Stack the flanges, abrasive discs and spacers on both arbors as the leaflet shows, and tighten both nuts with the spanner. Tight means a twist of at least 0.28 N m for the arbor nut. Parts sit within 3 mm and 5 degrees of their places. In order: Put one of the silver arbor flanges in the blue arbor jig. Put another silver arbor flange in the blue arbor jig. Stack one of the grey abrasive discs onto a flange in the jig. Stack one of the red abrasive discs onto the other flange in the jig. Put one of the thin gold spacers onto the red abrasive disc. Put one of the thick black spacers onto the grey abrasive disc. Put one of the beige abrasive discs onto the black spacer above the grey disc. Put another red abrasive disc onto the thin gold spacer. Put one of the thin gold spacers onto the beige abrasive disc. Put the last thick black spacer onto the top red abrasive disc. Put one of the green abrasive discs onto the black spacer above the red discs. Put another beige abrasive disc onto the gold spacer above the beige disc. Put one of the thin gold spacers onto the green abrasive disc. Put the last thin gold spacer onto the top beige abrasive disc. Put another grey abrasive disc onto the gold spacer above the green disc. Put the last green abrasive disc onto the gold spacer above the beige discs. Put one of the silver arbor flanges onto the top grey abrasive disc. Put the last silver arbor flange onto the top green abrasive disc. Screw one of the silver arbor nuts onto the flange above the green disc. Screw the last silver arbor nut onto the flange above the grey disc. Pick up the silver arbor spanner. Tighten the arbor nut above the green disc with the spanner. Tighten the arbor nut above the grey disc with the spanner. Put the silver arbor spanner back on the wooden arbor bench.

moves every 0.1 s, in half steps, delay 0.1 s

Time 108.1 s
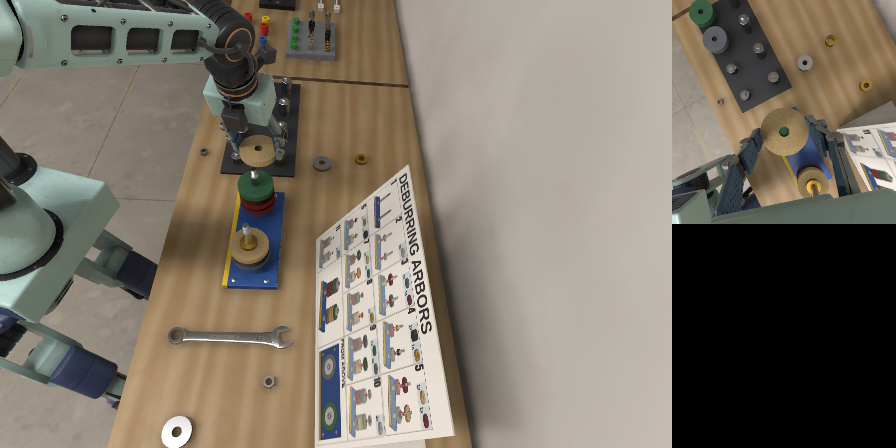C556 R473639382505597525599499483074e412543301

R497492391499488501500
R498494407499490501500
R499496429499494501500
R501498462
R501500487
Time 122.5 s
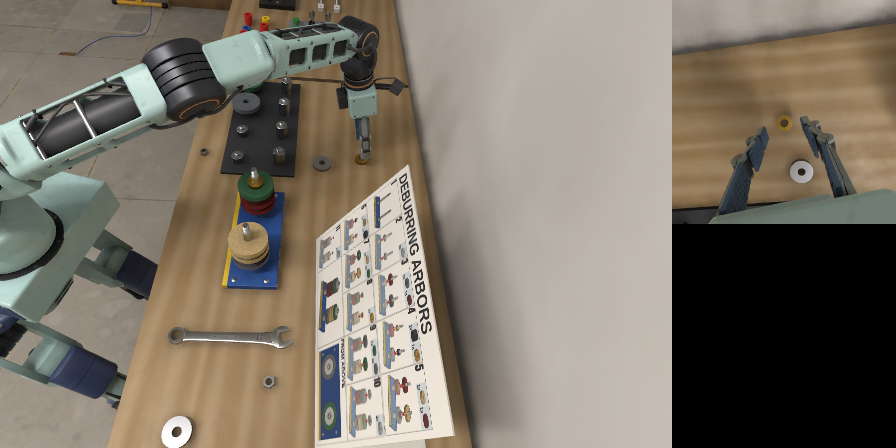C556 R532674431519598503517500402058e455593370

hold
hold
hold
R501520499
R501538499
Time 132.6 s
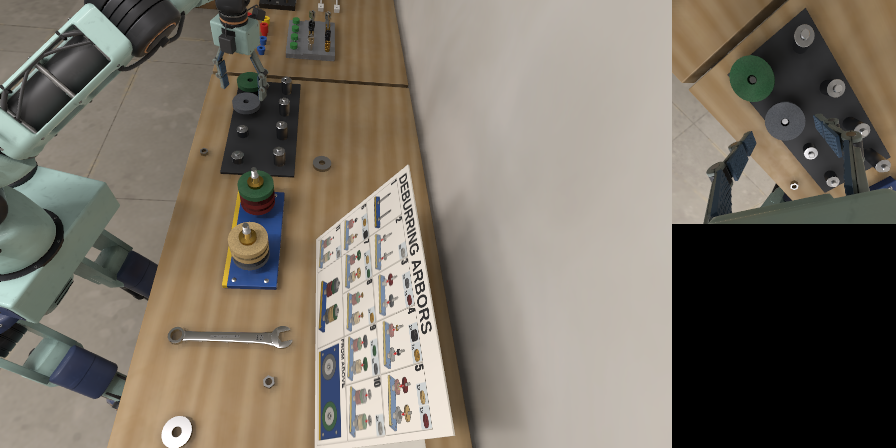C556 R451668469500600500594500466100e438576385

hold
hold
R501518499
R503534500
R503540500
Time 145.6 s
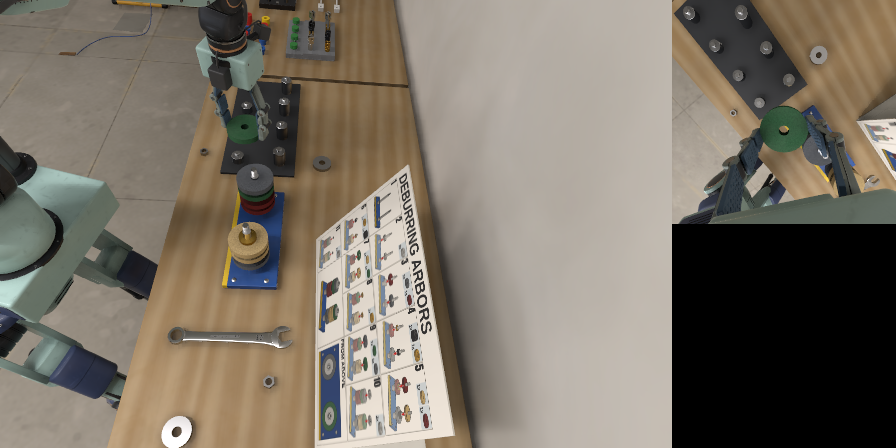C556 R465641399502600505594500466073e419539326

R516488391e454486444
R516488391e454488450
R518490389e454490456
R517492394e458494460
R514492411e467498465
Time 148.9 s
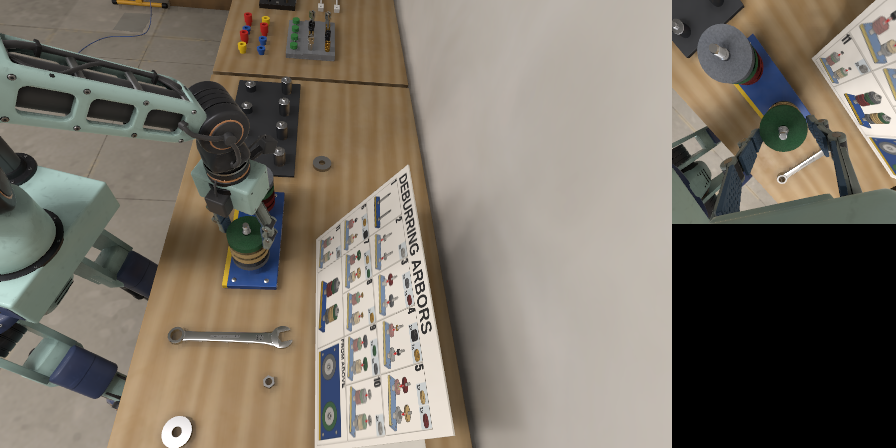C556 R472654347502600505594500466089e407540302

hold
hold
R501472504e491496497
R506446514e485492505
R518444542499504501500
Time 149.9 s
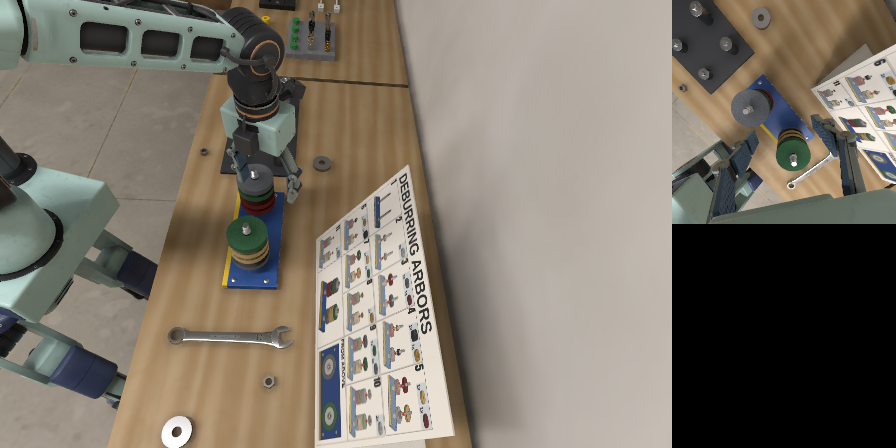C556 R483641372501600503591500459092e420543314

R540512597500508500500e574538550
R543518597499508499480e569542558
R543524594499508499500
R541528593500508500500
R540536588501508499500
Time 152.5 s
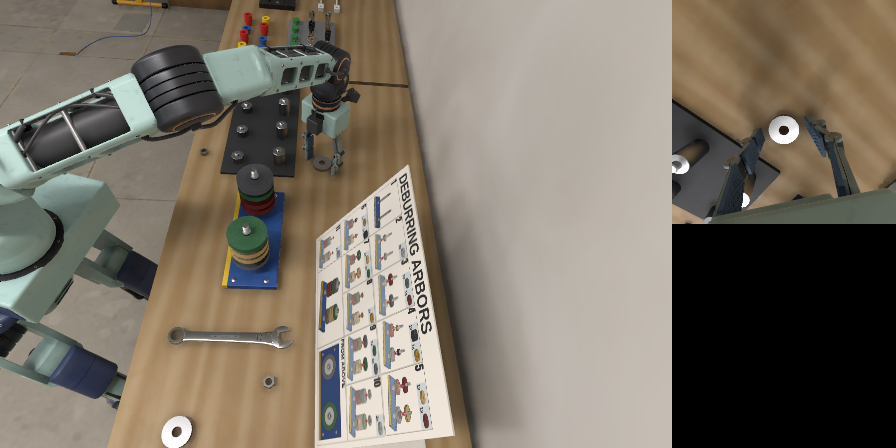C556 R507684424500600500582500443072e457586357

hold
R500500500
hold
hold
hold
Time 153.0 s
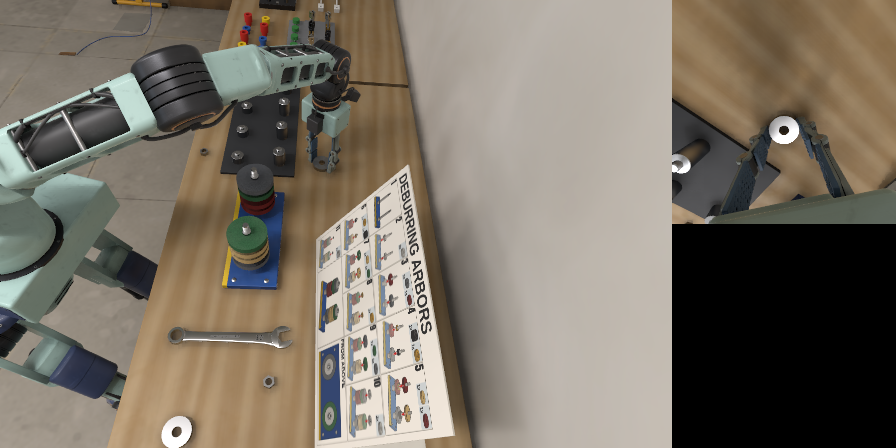C556 R507684424500600500582500443047e457586358

hold
hold
R500474497
R499442496
R488414489
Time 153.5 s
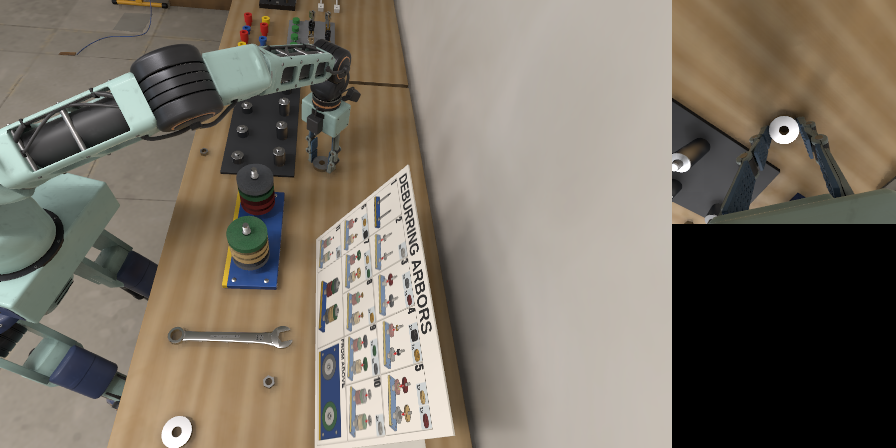C556 R507680424500600500582500443046e455582357

R478406476
R470408462e475436451
R461416451
R452424443500500503500
R448432439
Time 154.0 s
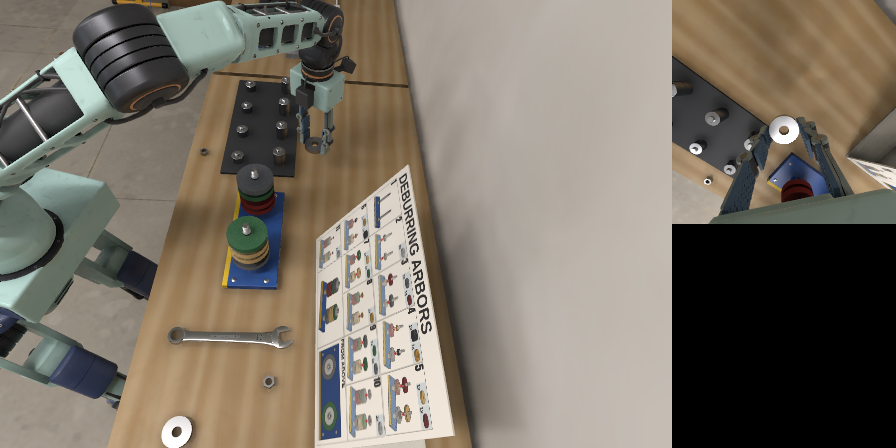C556 R499657414501600500582499443046e447563343

R445440433
R442446430
R439452428
R441456429e431446447
R449466437e438458457
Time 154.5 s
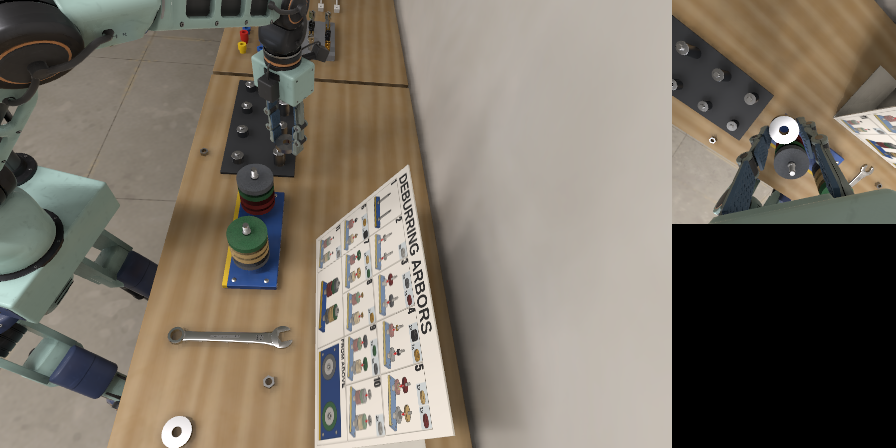C556 R483642396501600500582500443046e428545328

R461476451e449468470
R477488475
hold
hold
hold
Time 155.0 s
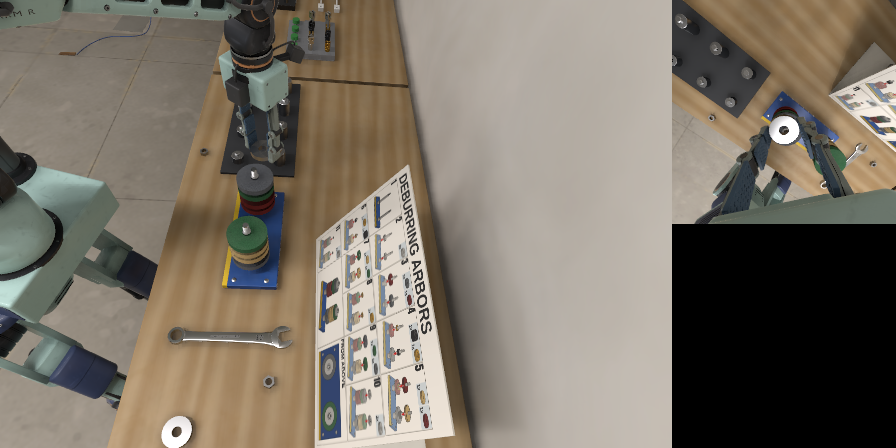C556 R476638387500600500582500443046e421541324

hold
hold
hold
R488502483
R478506471
R475514471
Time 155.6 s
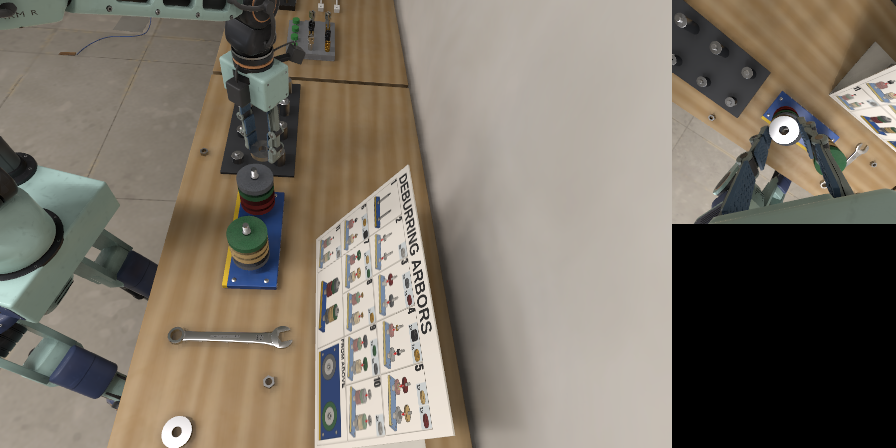C556 R474638385500600500582500443046e418539323

R483524480
R491530489
R499532496
R500534500
R500534500
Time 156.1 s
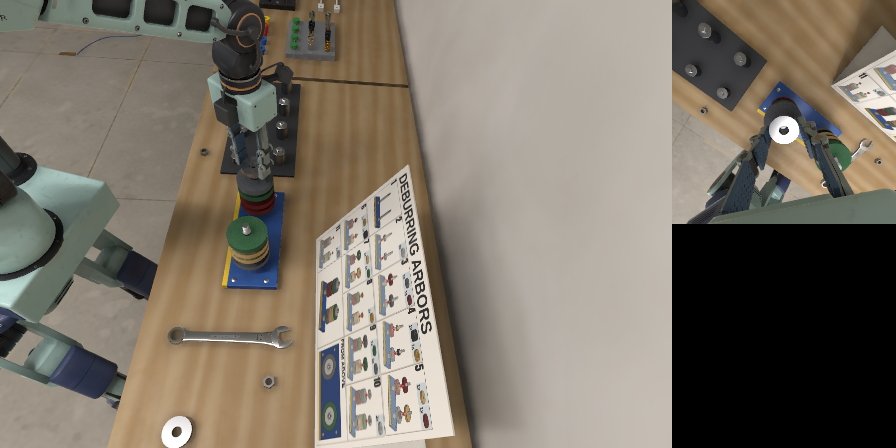C556 R471646382500600500582500443046e418540322

R499524501
R500516500
R499508499
R500504497
hold
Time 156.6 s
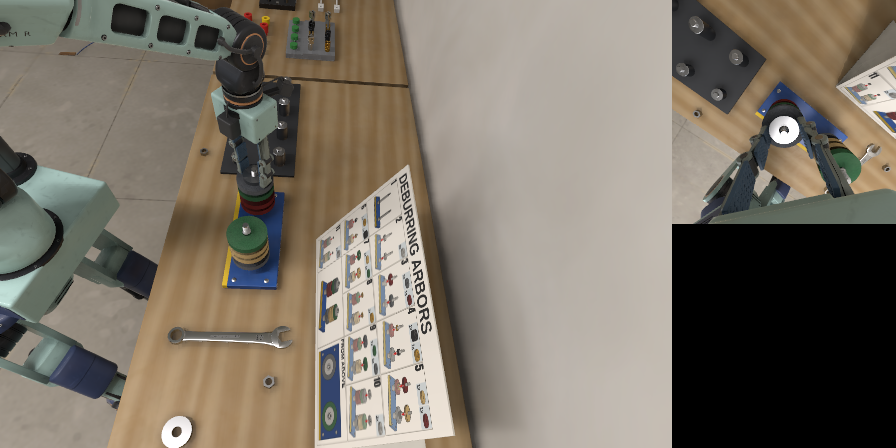C556 R471651382500600500582500443046e420541322

hold
R500500497500500500517
hold
hold
hold
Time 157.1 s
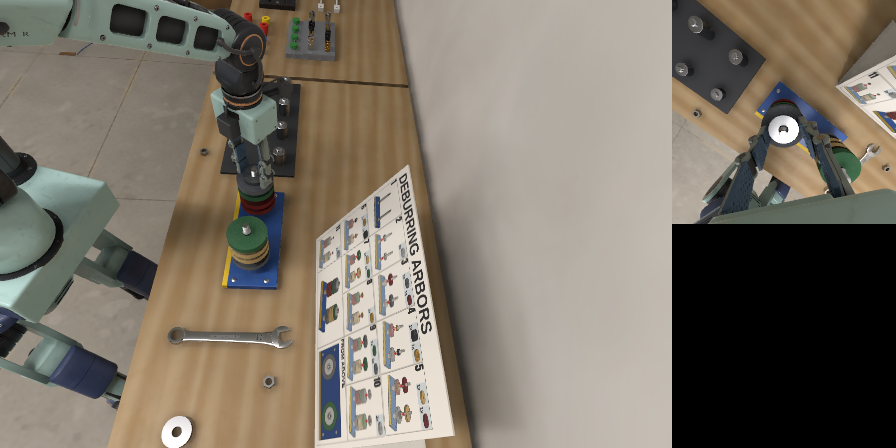C556 R471651381500600500582500443060e420541322

hold
hold
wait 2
R498472493
R495446479
R489444445e440476478
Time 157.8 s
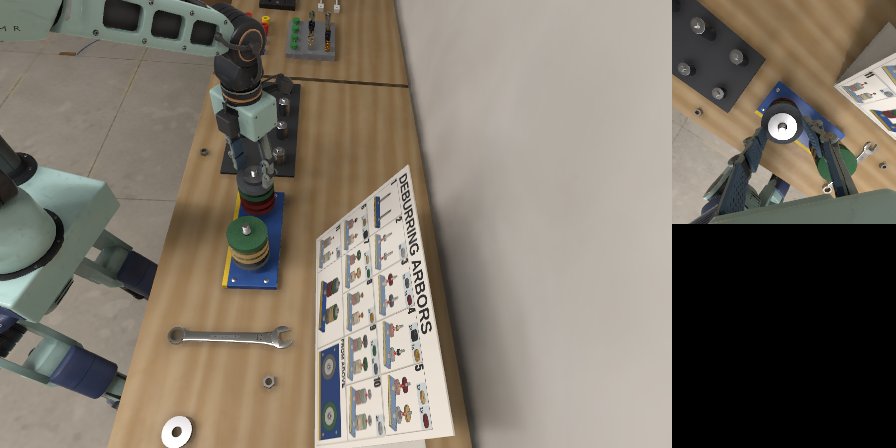C556 R471645379500600500582500443064e415538321

R487460413e426474473
R484476393e419474477
R481486393e423478487
R481496390e432484493
R482502389e442488491
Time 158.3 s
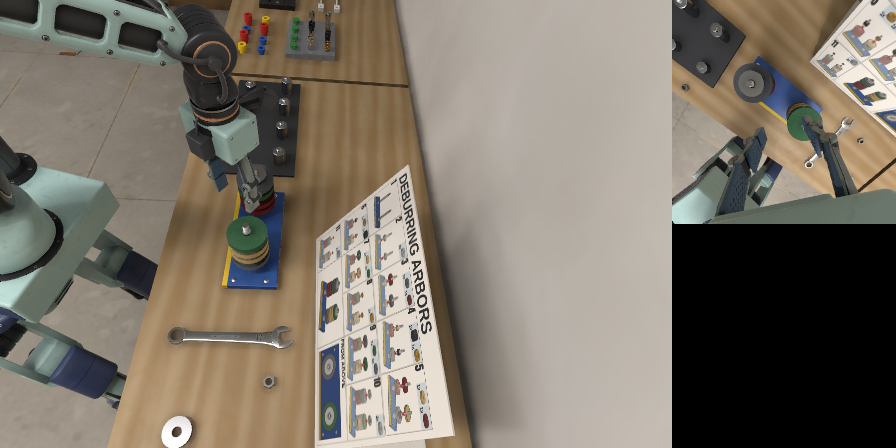C556 R466639353500600501582500443064e394532317

R481504387e450494485
R481508390e460500475
R481512390497500500500e467504465
R483516391497500500508
R481520390
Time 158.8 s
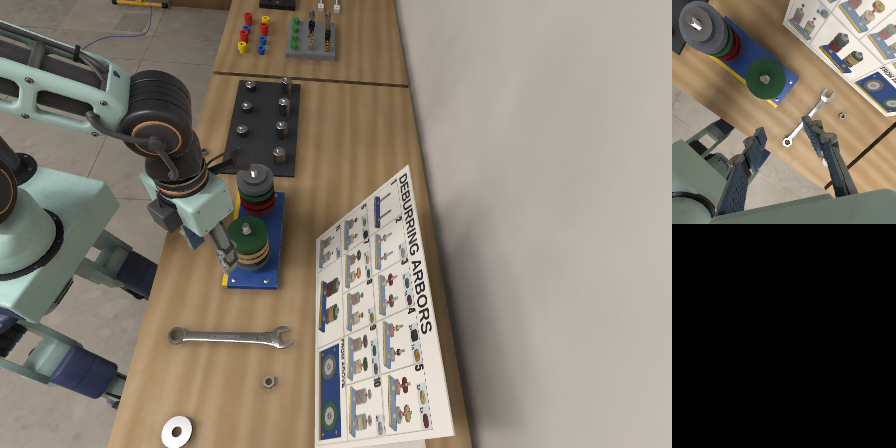C556 R461641323500600501582500443064e383532309

R483524391
R483526394
R481530396
R483536397
R483542397
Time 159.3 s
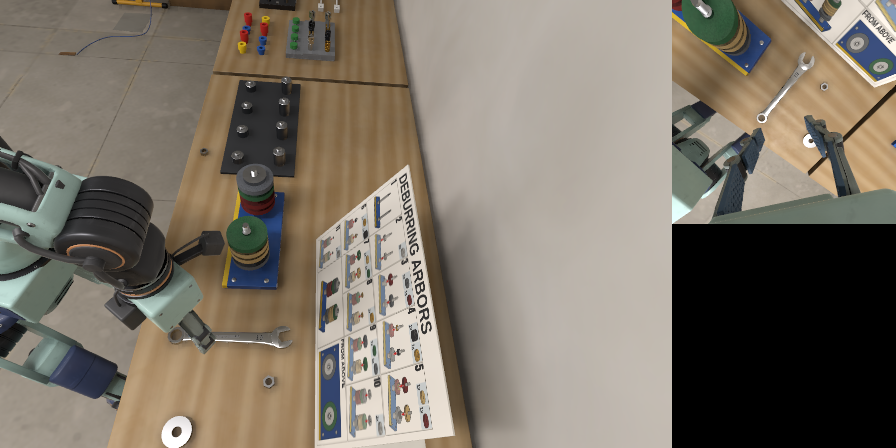C556 R456649294500600501582501443072e378537295

R486550403
R486558405
R487570418e507540440
R489578431e512544442
R494578455e519538454
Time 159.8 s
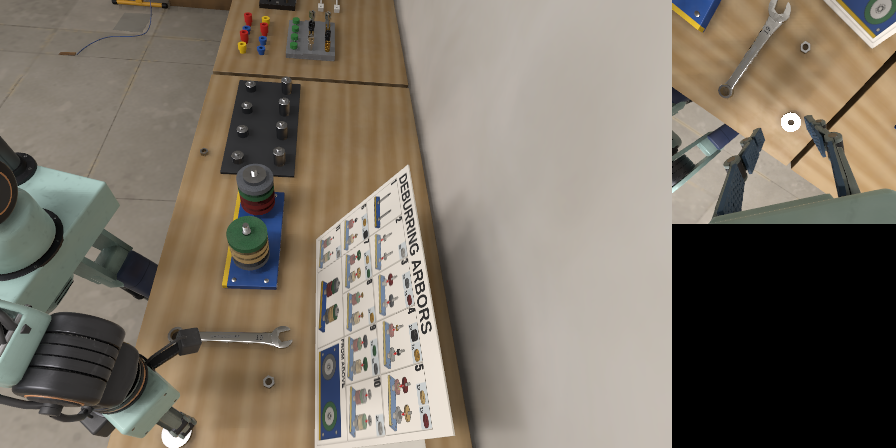C556 R451666270500600502582501443072e379548279

R498564476e521528470
R500536492e514514486
Re507502498
R501500501
hold
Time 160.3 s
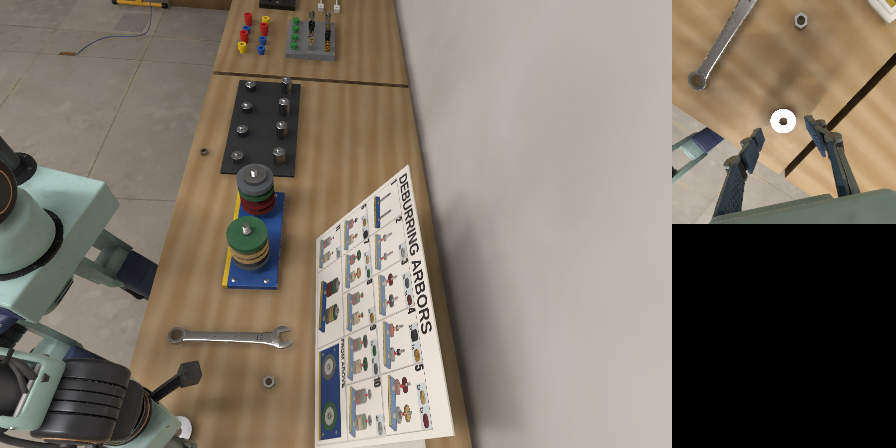C556 R451675267500600501582500443072e381552274

R500500500
hold
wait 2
R499520501
R500538503
R501542504
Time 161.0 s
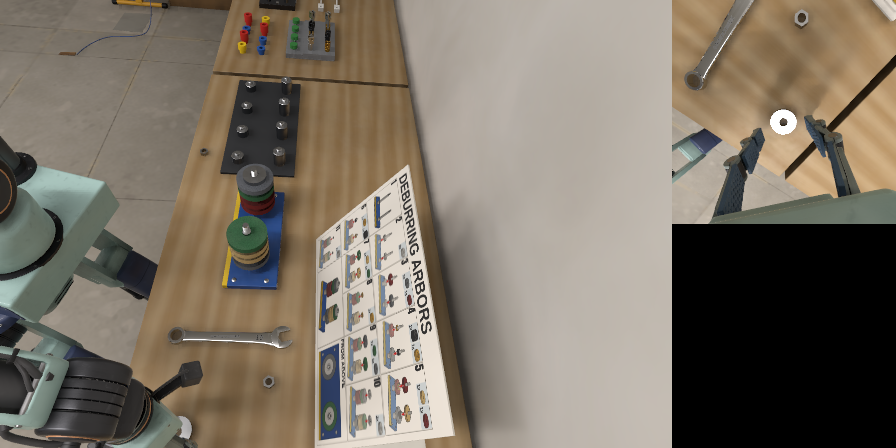C556 R451679267500600500582500443072e383553273

R500534503
R499520501
R500506500
hold
R500500500499500501464
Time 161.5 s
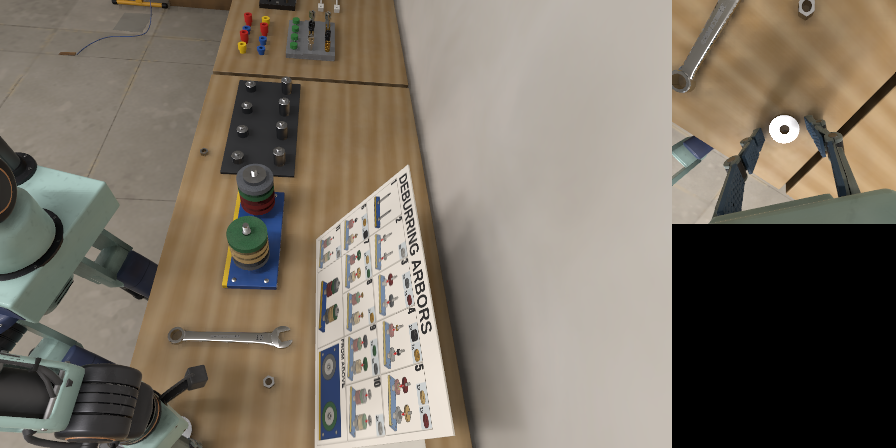C556 R451684268500600500582500443072e385555271

R500500500
R500500500500500500500
hold
hold
hold
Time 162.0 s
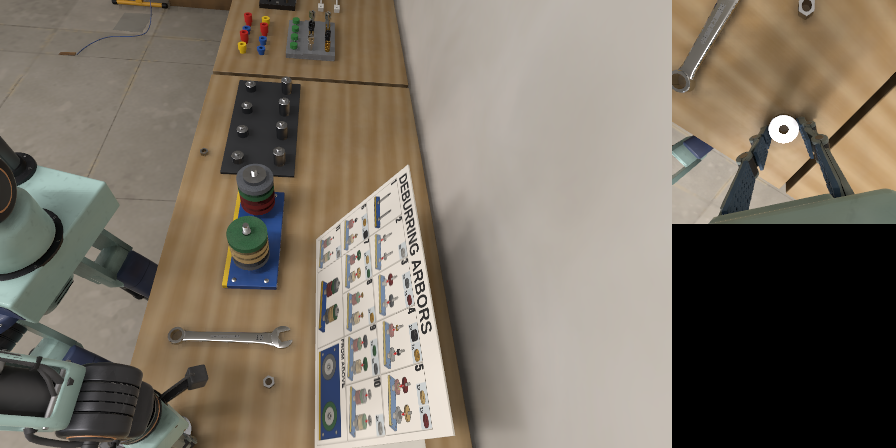C556 R451684268500600500582500443047e386555271

hold
hold
hold
hold
R501470501500502500500e485490510
R504438507500506500500e475474526
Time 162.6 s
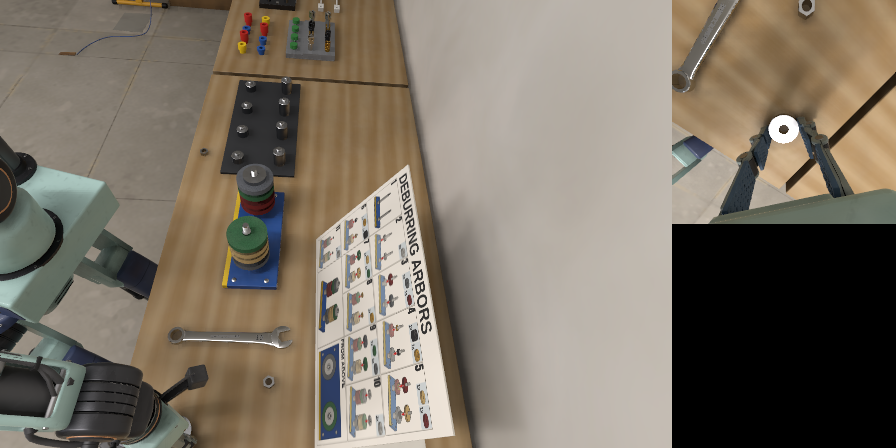C556 R451682268500600500582500442046e384554272

R507418524500514500500e480458544
R515414545500522500500e490450557
R522418566501526501500
R527428579501526501500
R530438584501526501500
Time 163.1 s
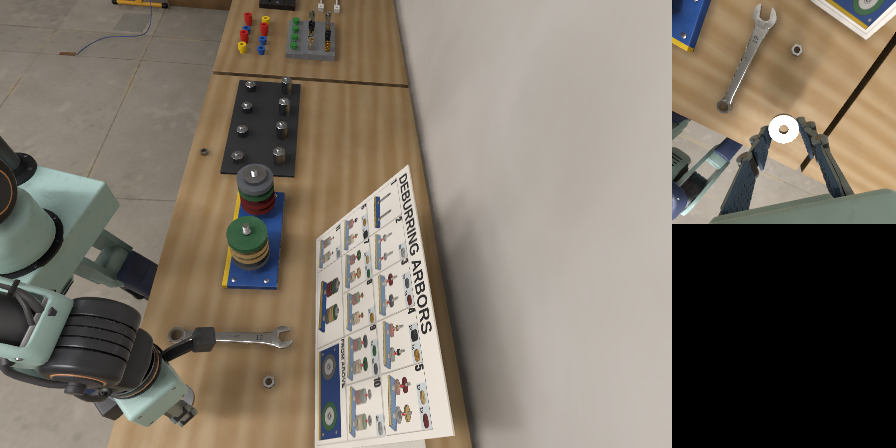C556 R456660281500600500569500428046e383542288

R531446591501528499500
R534452594501528499500e517476555
R533458596503526500500
R533460596503526500500
R534464597501526499500
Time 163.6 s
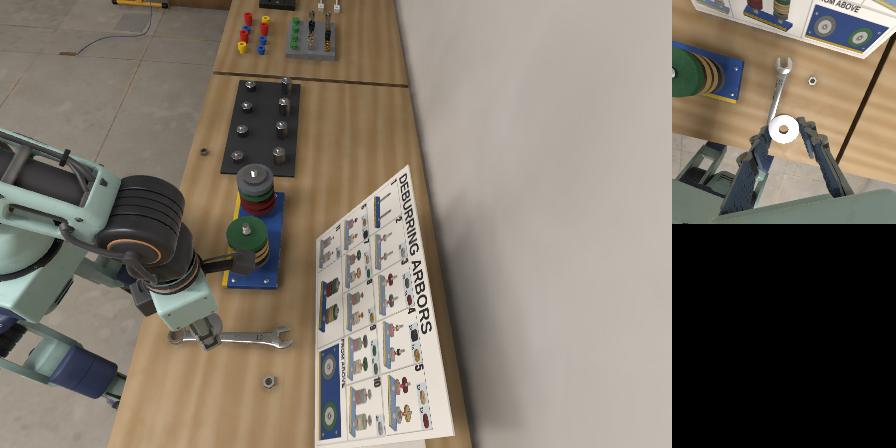C556 R465647307500600500548500412046e388534304

R533468598501526501500
R534470600501528501500
R534472600503528500500e533500521
R531474597501526499500e534504514
R528480583501520499500
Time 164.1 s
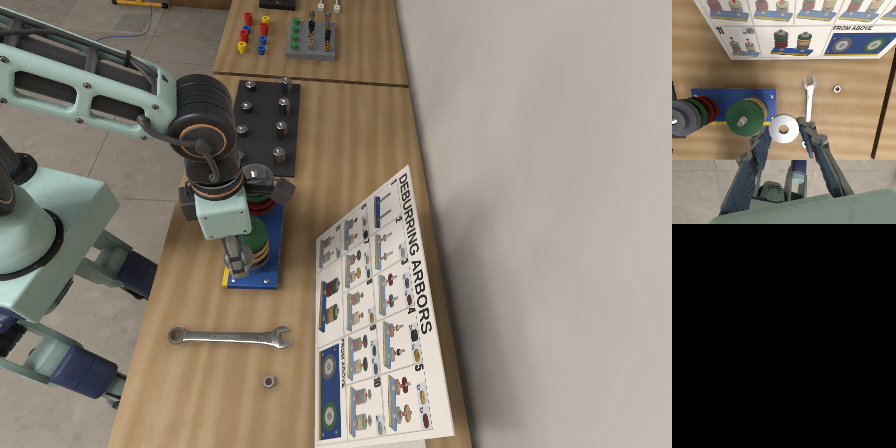C556 R474639333500600499524500403046e397534312

R522486563501514499500
R513492535
R503498511
hold
hold
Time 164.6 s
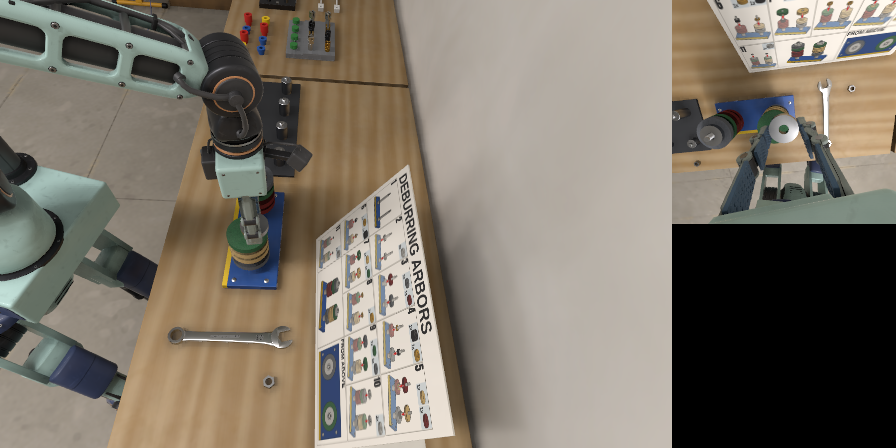C556 R477637342500600500518500402046e401534314

R500498500500502500500
hold
hold
hold
R486502514
R472508526
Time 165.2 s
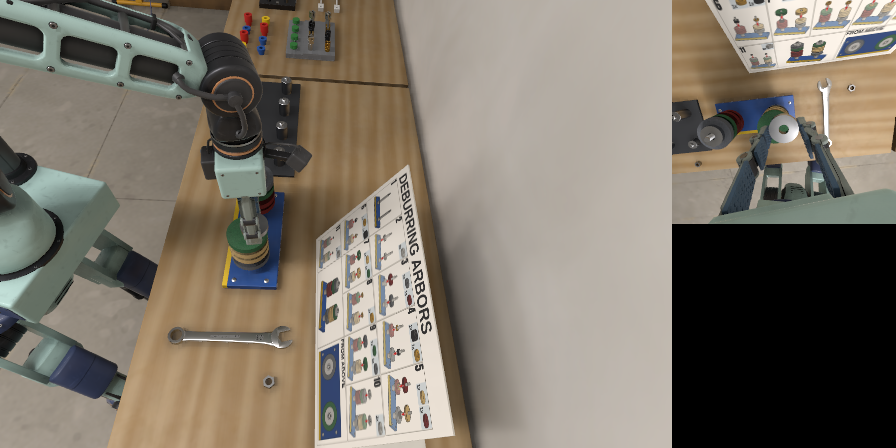C556 R477637342500600500517500401046e400534315

R471518527
R479526522
R492532511
R496534504
R500534500
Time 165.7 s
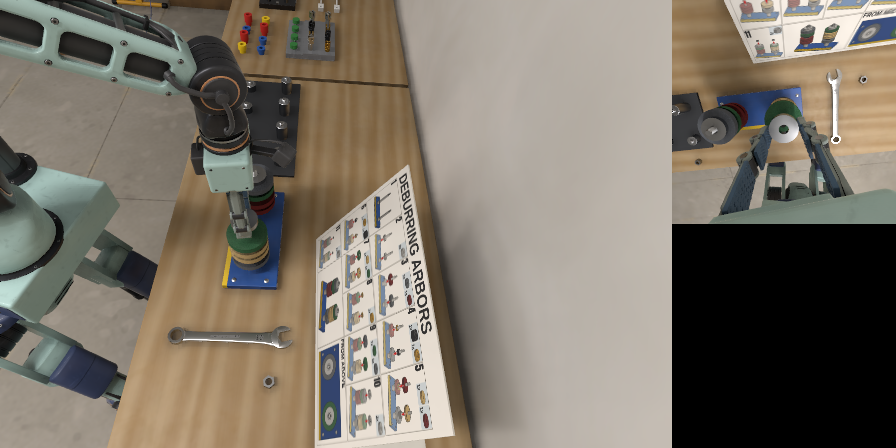C556 R472644348500600500517500401046e401534316

R500532500
R500524500
R500516500
R500508500
hold
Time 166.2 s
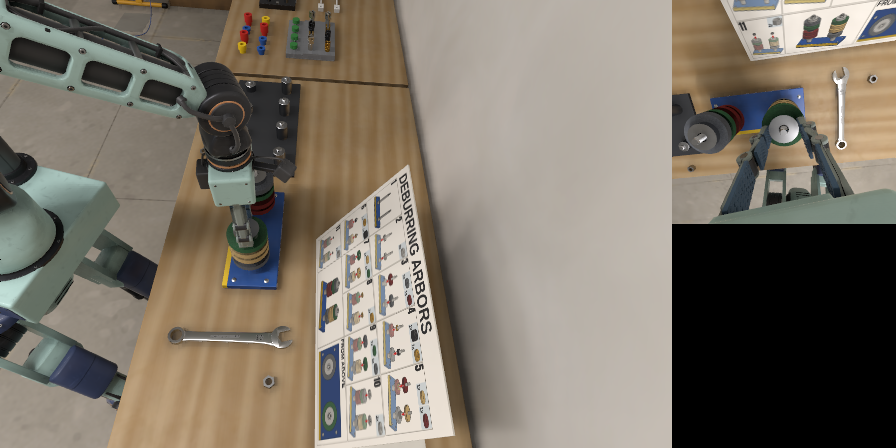C556 R471651348500600500517500401046e404535315

hold
R500500500500500500517
hold
hold
hold
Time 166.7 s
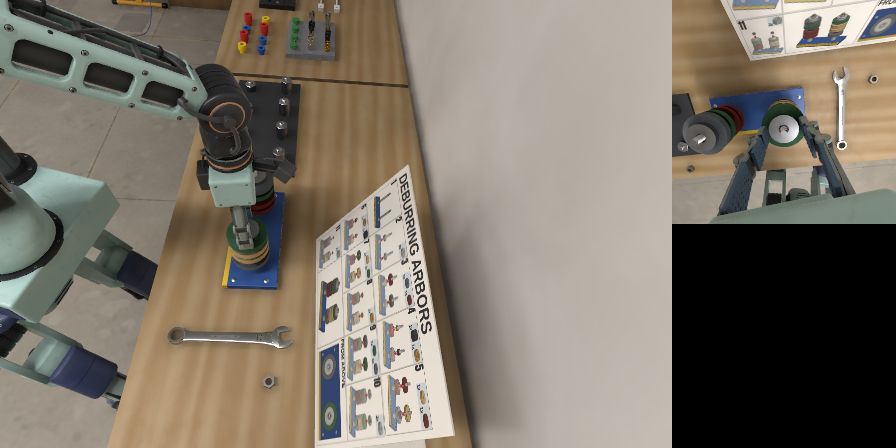C556 R471651348500600500517500402064e404535315

hold
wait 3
R500470500500498500500
R501442493500496500500e468488508
R508444466500488500500
R519462435500480500500
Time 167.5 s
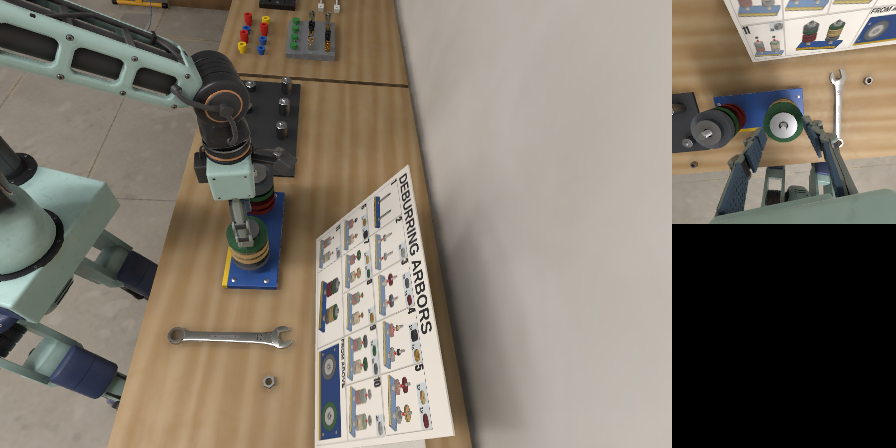C556 R472643347501600500520500402064e399533315

R525490410501476501500
R527512398499476501500
R529528395499476501500
R528536399500476500479e521532432
R527544401499476499500e520538430
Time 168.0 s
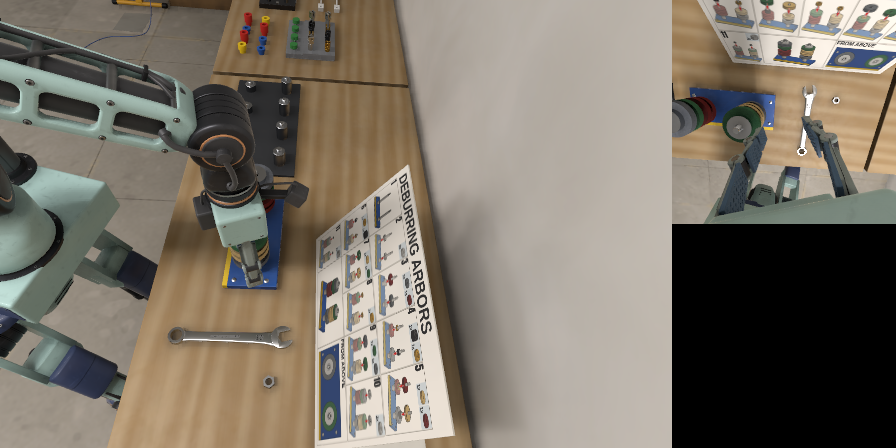C556 R478644322499600501541501409064e401539301

R527550403499476499500
R525556408499478499500
R524564415499478499500
R520576425499476499500
R519582437499476499500
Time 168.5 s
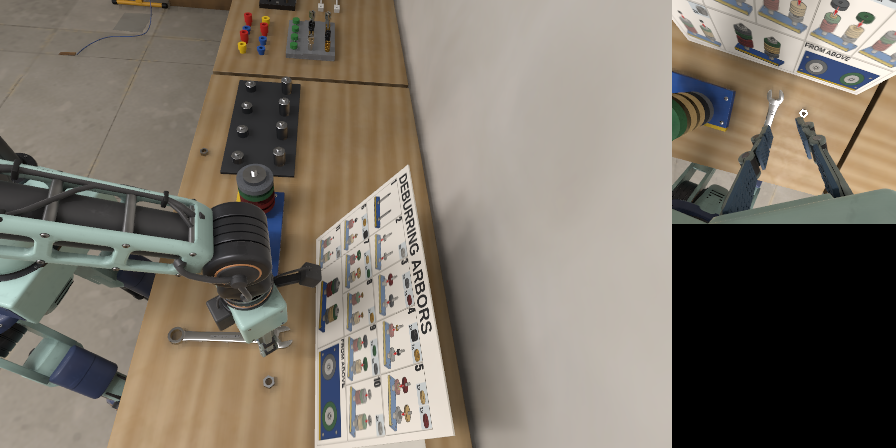C556 R485659296499600501560501420043e408552283

R512578459499480499500e528548460
R507564481497488497500e522536474
R503538494497494497500
hold
hold
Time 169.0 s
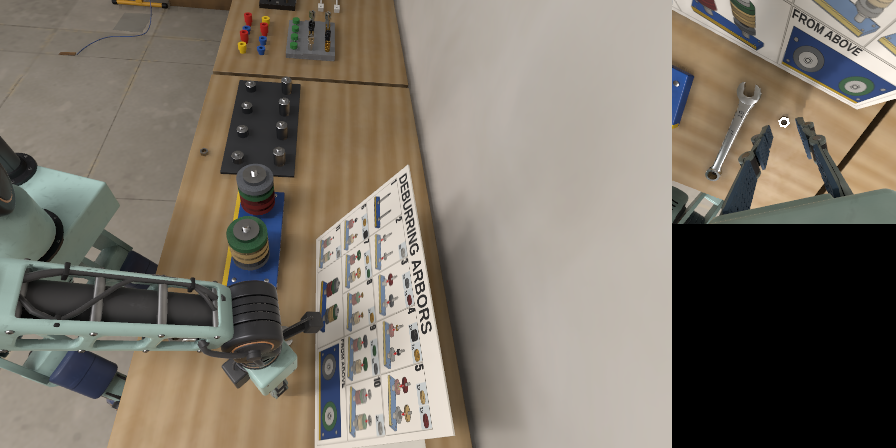C556 R487675289500600500570500429043e412560277

hold
R500500500
hold
hold
R500518500500504500500
R500538500500508500500
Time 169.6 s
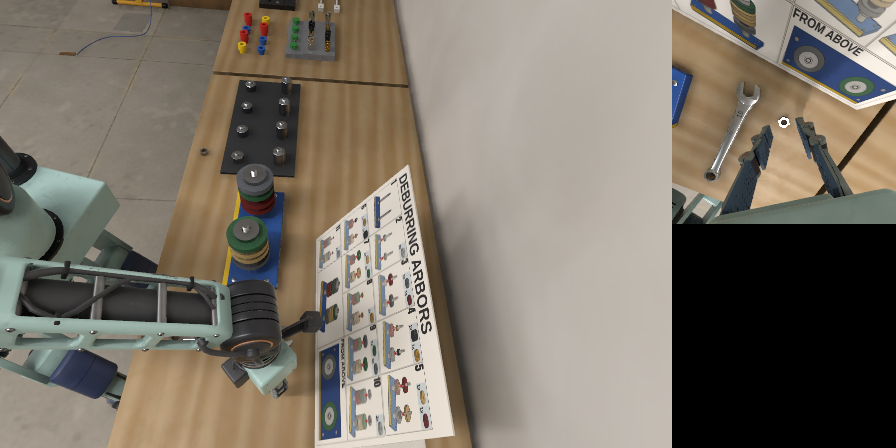C556 R487676289500600500569500428043e413560277

R500542500
R499534499500502500500
R500520500
hold
R500500500
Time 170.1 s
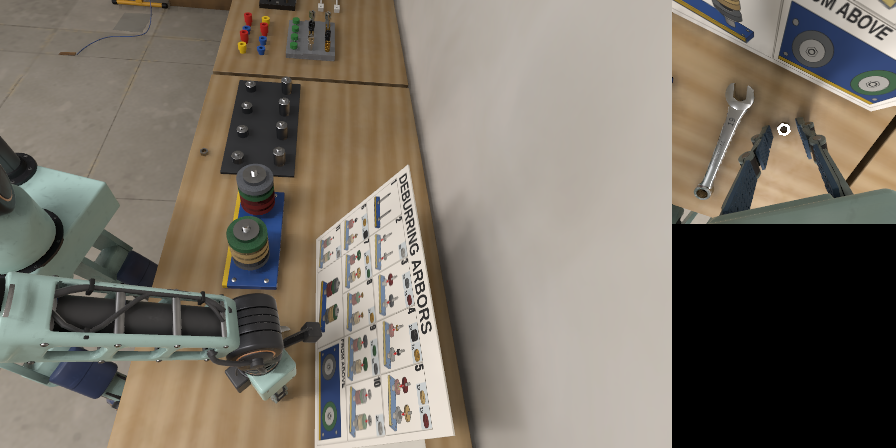C556 R487684289500600500567500426043e416564276

R500500500500502500466
R500500500
hold
hold
hold
